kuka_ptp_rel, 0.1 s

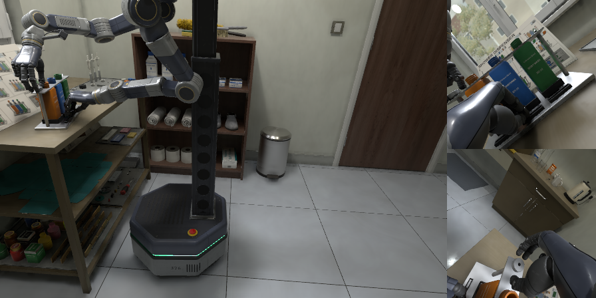R joints -5 72 -71 59 86 -65 -37, 481 172 927, 0 -1 -100, -5 100 -1, 38, tips 15 20 124, 24 73 125, 6 73 125, -9 40 65, -21 39 60. L joints 29 -28 -44 98 -86 -14 70, 438 51 790, 58 -2 -82, -82 2 -58, 0, tips 12 -48 122, 21 -49 125, 4 -52 126, -12 -46 121, -28 -49 110. Torso joints 577. Base. Camera -144 1173 1199, -5 -89 -45, -100 3 5

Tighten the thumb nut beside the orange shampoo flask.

R: PTP_REL {A1 -2.50, A2 1.29, A3 0.63, A4 -5.71, A5 3.53, A6 -4.03, A7 -9.56}
L: PTP_REL {A1 0.00, A2 -0.01, A3 -0.02, A4 -0.04, A5 -0.25, A6 -0.02, A7 0.23}
